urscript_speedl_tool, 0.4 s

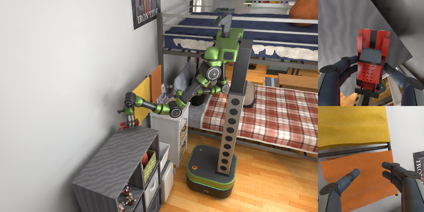R 38 945 1719, -95 -31 12, 30 -95 -4, 50, tips 0 -34 146, 12 33 147, -12 33 147. L -250 988 1301, -1 99 -16, -38 15 91, 52, tips 0 34 144, 12 -35 146, -12 -35 146. Camera 1985, -2 54 84, 100 3 0

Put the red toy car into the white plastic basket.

speedl(in_tool([0.000, 0.001, -0.001, 0.00, 0.00, 0.00]), a=5) # right
rq_move(154) # right
set_thumb([0.000, 0.000, 0.000]) # right
set_index([0.000, 0.000, 0.000]) # right
set_middle([0.000, 0.000, 0.000]) # right
speedl(in_tool([-0.207, -0.003, -0.007, -0.05, 0.47, 0.21]), a=5) # left
rq_move(180) # left
set_thumb([0.000, 0.000, 0.000]) # left
set_index([0.000, 0.000, 0.000]) # left
set_middle([0.000, 0.000, 0.000]) # left
